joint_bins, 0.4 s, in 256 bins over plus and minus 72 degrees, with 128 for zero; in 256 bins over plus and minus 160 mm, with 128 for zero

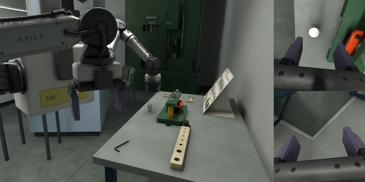R joints 107 33 -86 99 106 -100 86, 503 -125 1138, 0 0 -100, 30 96 0, 94. L joints 42 141 -82 131 97 -50 -75, 90 600 977, -4 11 -99, 92 39 0, 68. Torso joints 292. Base. Camera 842 -364 1288, -66 71 -26, 73 68 1

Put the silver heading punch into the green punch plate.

128 128 128 128 128 128 128 255 135 117 107 122 124 140 123 184 128 128 128 128
